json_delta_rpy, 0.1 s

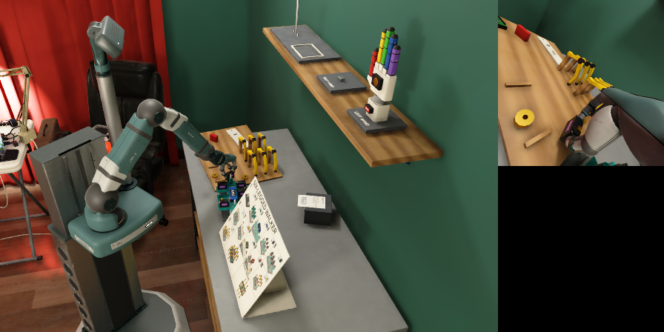R 107 612 67, 2 14 -99, 9 99 14, 21, tips 15 21 124, 16 70 125, 7 44 64. Base. Camera 1204 -580 1258, -52 63 -58, 77 64 0

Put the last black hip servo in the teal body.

{"arm": {"position": {"x": 0.4, "y": -0.3, "z": 17.6}, "grip": 0.06, "middle": {"middle_x": 0.0, "middle_y": 1.0, "middle_z": -1.6}}}
